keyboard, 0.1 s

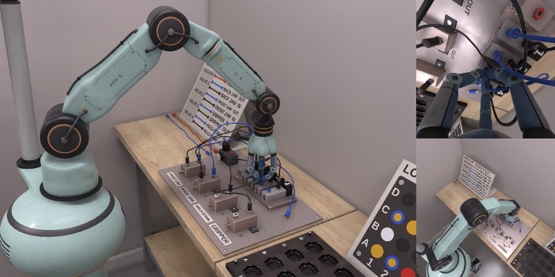R 156 676 1111, 0 100 -1, 90 0 43, 6, tips 0 -11 146, 10 6 146, -10 6 146. Camera 755, -1 44 90, 100 2 0

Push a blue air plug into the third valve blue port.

> f1 z18
